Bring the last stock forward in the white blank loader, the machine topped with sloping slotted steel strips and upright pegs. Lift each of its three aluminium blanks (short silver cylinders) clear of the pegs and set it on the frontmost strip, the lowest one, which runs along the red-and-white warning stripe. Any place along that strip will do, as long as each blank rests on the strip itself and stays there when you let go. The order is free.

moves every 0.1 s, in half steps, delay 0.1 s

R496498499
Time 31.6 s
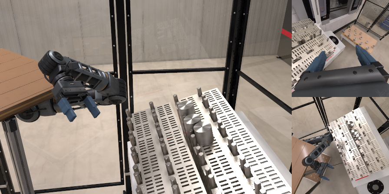C528 R450628453556553436445466424094e462652546

R506502507e499496519
R520506520502500499500e499492550
R537516538506498500500e496486584
R554526556511496501500e493494597
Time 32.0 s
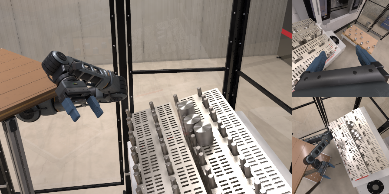C528 R454630456556553437446466423094e462651551

R568532567517494502500e494510585
R573536571522492504500e491508573
R574538573528490505500e482486577
R574536575532488504500e477476570
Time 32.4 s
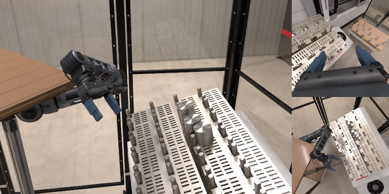C528 R469638471558562448450476417094e460651569

R572536576533488506500e482484550
R574538575535488505500e482482542
R572536574532488504500e475468546
R572536576530488504500e476472542
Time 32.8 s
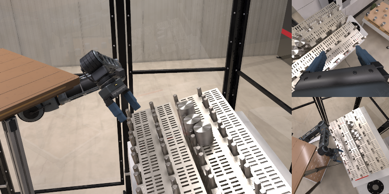C528 R486647487559575470458497409094e456647582

R572536574526490503500e484492533
R575536571519492503500
R573534565513496501500
R573536565506498500500
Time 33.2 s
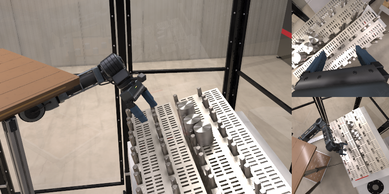C528 R503655503558580487464511407094e452645590

R573536563
R573538563
R575538563
R574540559
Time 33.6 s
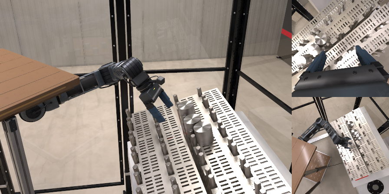C528 R519664517558581488464512407094e451653597

R574542559e495530520
R573542557
R575544554501498498500
R577548554
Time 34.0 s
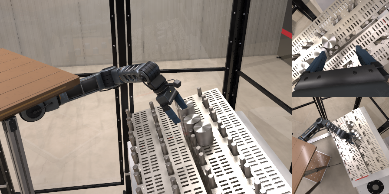C528 R536674530558581488464512407094e450660601

R570546545
R564546539
R550536524
R532524512
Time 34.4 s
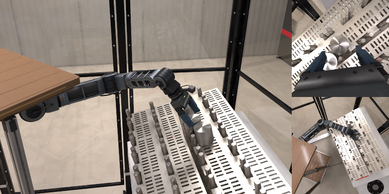C528 R552685539558581489465513407094e452667600

R516512504
R504502501
hold
hold
hold
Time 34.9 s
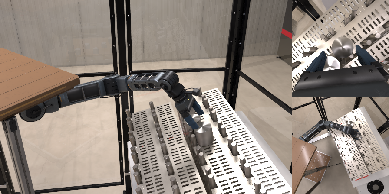C528 R555688540559580489465513407094e453669598

hold
R496494499
R493492498
hold
R498494499
hold
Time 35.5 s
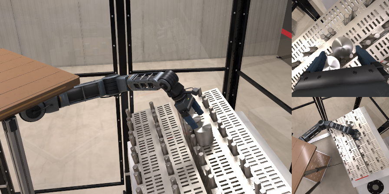C528 R555687540559580489465513407094e453669599

hold
R504510493
R515526488500502500500
R527542484
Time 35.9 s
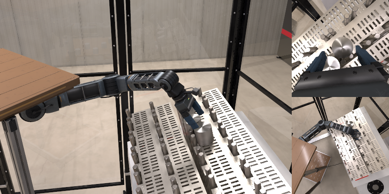C528 R555688540559580489465513407094e453669598

R536552486
R539552490502500499500
R533544491
R523530494e507506481
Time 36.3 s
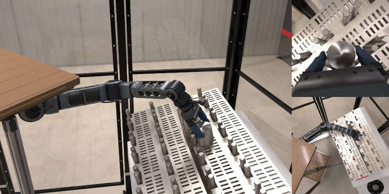C528 R563699537558581489464513408094e456675592

R514518496e505502488
R504506499
hold
hold
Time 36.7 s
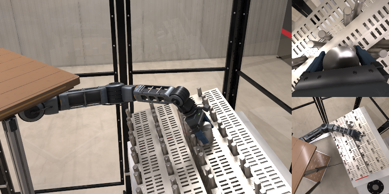C528 R567705536558581489464513408094e457676588

R498494499500500500460
R498494499500500500460
R498496499500500500460
hold
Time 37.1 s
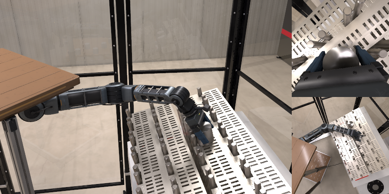C528 R567705536558581489464513408089e457676588

R498496499500500500460
R498496501500500500490
R496494501500500500490
R494480500500500500490
R489460499
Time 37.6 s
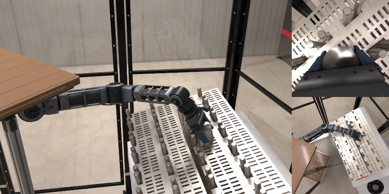C528 R567705536558581489464513408084e457676588

R484430496
R479410497
R479424497
R485444498
